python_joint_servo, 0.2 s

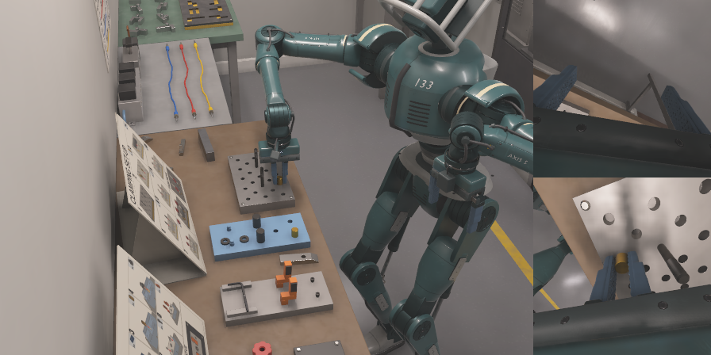R joints 95 45 -109 114 -93 74 1, 408 -173 46, 0 1 -100, 92 -39 0, 17. L joints 110 92 -83 134 109 -109 46, 269 352 226, 0 0 -100, 0 100 0, 110. Torso joints 428. Base. Camera 1127 1120 1108, -38 -72 -58, -87 48 -3
right.servo_j([1.661, 0.785, -1.911, 1.983, -1.625, 1.285, 0.022])
right.gripper.move(0.017)
left.servo_j([1.916, 1.602, -1.451, 2.343, 1.901, -1.905, 0.798])
left.gripper.move(0.110)
torso.move(0.428)
base.move(0.000, 0.000, 0.000)

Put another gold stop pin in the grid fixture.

right.servo_j([1.657, 0.785, -1.914, 1.982, -1.626, 1.287, 0.022])
right.gripper.move(0.009)
left.servo_j([1.917, 1.601, -1.450, 2.344, 1.901, -1.906, 0.799])
